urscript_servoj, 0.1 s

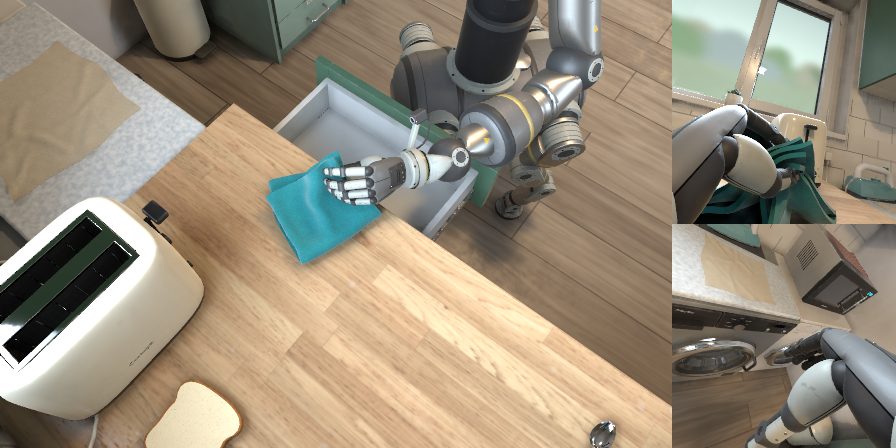R joints 108 23 -92 110 -119 87 -91, 550 23 1115, 1 0 -100, 100 0 1, 81, tips 13 -10 103, 18 89 104, 3 89 105, -11 90 102, -24 88 86. L joints -11 23 38 98 -29 17 109, 473 535 987, 96 -20 -20, -28 -71 -65, 7, tips 11 -29 104, 18 -48 105, 3 -49 105, -11 -44 103, -23 -44 92. Torso joints 265. Camera 481 965 1696, -1 -43 -90, -99 9 -4
servoj([1.8768, 0.3955, -1.6008, 1.9208, -2.0700, 1.5241, -1.5964]) # right
rq_move(0) # right
set_thumb([0.013, -0.010, 0.103]) # right
set_index([0.018, 0.089, 0.104]) # right
set_middle([0.003, 0.089, 0.105]) # right
set_ring([-0.011, 0.090, 0.102]) # right
set_little([-0.024, 0.088, 0.086]) # right
servoj([-0.1838, 0.3976, 0.6552, 1.7026, -0.4985, 0.2927, 1.9082]) # left
rq_move(234) # left
set_thumb([0.011, -0.029, 0.104]) # left
set_index([0.018, -0.048, 0.105]) # left
set_middle([0.003, -0.049, 0.105]) # left
set_ring([-0.011, -0.044, 0.103]) # left
set_little([-0.023, -0.044, 0.092]) # left
set_torso([0.265])

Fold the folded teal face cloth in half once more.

servoj([-0.1864, 0.3695, 0.6548, 1.6980, -0.5106, 0.3362, 1.8726]) # left
rq_move(255) # left
set_thumb([0.014, -0.043, 0.099]) # left
set_index([0.017, -0.039, 0.102]) # left
set_middle([0.003, -0.045, 0.103]) # left
set_ring([-0.010, -0.043, 0.102]) # left
